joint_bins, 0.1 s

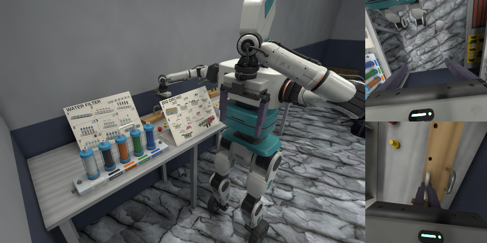R joints 108 129 -112 92 -102 83 -42, 118 -676 854, 0 0 -100, 14 -99 0, 11. L joints 111 38 -75 99 112 -114 68, 406 170 1186, 0 0 -100, 0 100 0, 128. Torso joints 395. Base. Camera 927 476 1516, -57 -66 -48, -75 66 -2

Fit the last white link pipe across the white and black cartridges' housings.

126 128 133 129 130 131 128 16 128 128 128 128 128 128 128 255 128 128 128 128
